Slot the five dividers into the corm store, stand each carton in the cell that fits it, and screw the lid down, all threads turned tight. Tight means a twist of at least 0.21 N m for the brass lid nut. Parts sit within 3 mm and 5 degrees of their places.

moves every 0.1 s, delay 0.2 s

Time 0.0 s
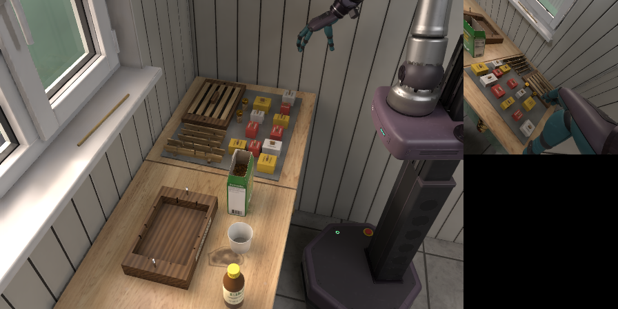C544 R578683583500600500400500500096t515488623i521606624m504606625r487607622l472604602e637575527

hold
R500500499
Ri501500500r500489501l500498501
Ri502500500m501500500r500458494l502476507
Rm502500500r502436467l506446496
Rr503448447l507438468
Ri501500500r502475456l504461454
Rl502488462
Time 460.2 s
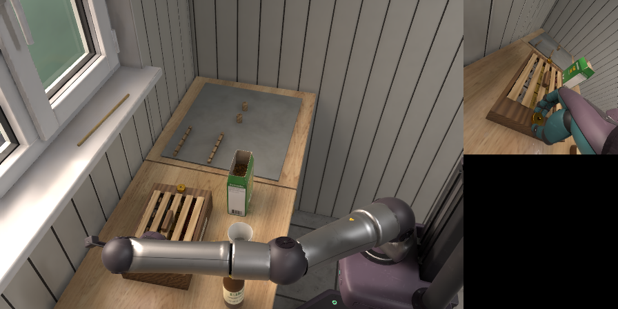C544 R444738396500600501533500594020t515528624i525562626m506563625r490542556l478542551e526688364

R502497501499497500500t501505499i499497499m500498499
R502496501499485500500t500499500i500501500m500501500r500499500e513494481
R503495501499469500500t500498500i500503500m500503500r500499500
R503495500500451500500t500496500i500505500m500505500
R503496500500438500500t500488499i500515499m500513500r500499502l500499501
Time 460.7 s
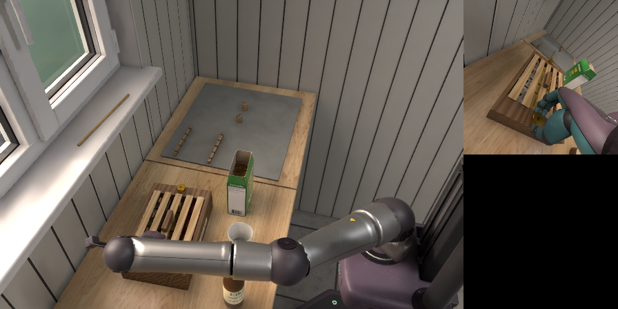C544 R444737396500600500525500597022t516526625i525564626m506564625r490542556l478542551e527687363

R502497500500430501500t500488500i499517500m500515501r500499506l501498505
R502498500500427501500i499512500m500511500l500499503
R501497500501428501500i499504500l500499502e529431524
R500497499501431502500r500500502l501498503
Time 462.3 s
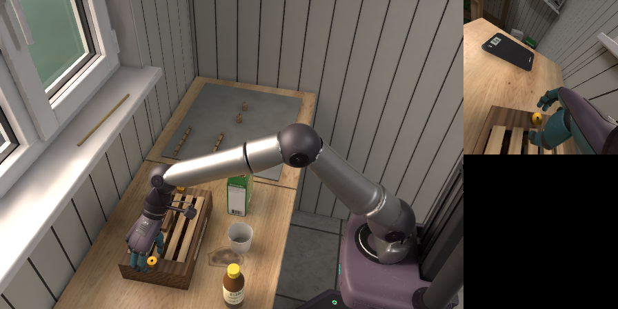C544 R444736396501600501454502411048t516516625i523579625m506579625r490541566l479539560e536649413

R501502499499459500500i500495500
Rt500504500i500495500m500496500
R502499500500491500500t500504500i500495500m500496500
Rt500505500i500495500m500496500
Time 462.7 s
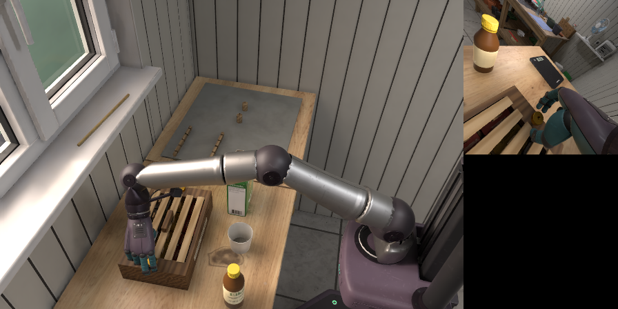C544 R443738396500600500515500401039t515519625i523574625m506574625r490541566l479539560e523669418

Rt500505500i500495500m500496500
Rt500505500i500495500m500496500
Rt500505500i500495500m501496500
Rt500505500i500495500m501496500
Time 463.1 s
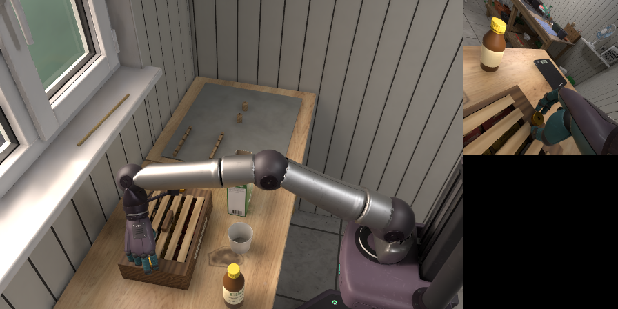C544 R444738396500600500519500402028t515525625i523567625m506569625r490541566l479539560e522673417

Rt500505500i500499500m500496500
Rt500500499m500498500
R501499501t500505498i500496499
Rt501510497i499493498m500496498r500500498l500500498
Rr500500497l501500497
hold
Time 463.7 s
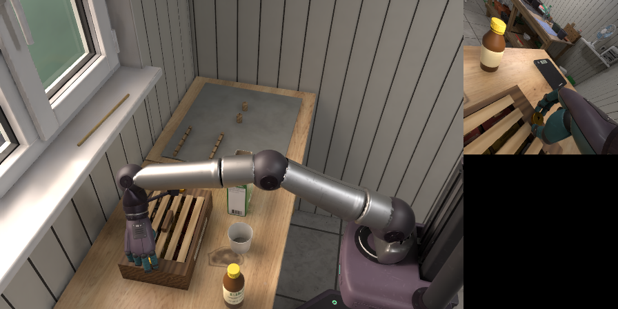C544 R444738396500600500519500402022t515528624i524564626m507565626r490541566l479539560e522673417

Rr500500497l501501497
Rr500500497
R501499501500503500500t501510498l500500498
R502499501500511500500r500500497l500500498
R502499501499520500500l500500498
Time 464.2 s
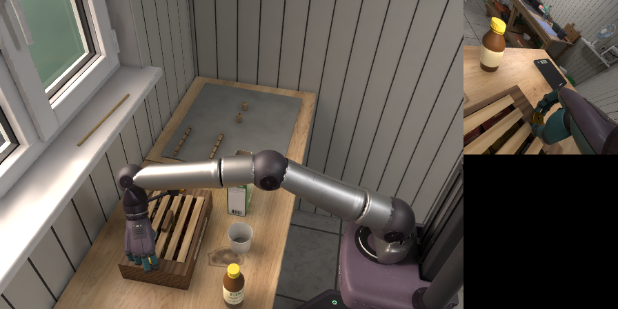C544 R444738396500600500519500402020t515529624i524564625m507565625r490541561l479540555e522673417

R502499501499528500500t501511497i499493498m500495498r500501497l500501498
R502499500500533500500l500501498e522462499
R502499500500537500500
R502499500500540501500m499495498r499501499
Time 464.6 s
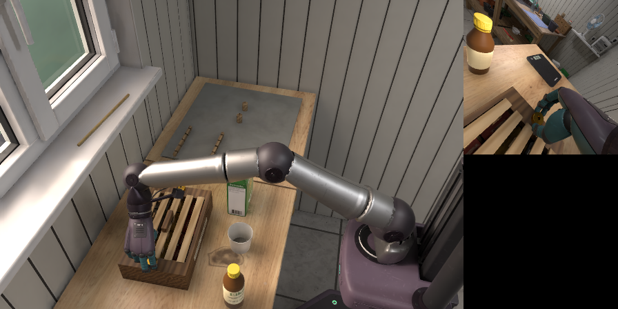C544 R444738396501600500501500400020t515529624i524564625m507565625r491541558l479540553e525666418

R502499501500544501500r499501499l500501499
R501498501500548501500t502512497
R501498500500552500500r500501499e528467470
R501498500500554500500m500495498
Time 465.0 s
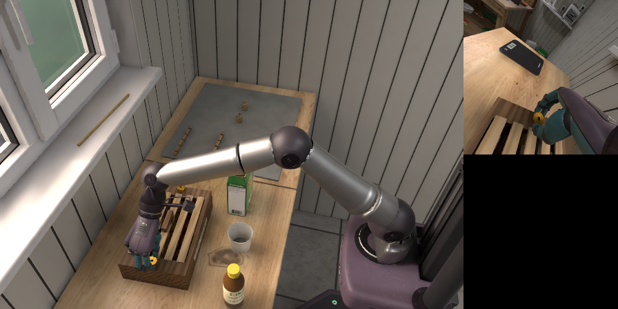C544 R444738396500600500457500410020t514529624i524563625m506565625r490542557l478541552e534653416

R501498500501553500500
R500498500501549501500t502513496
R500498500501542501500
R500498500501536501500
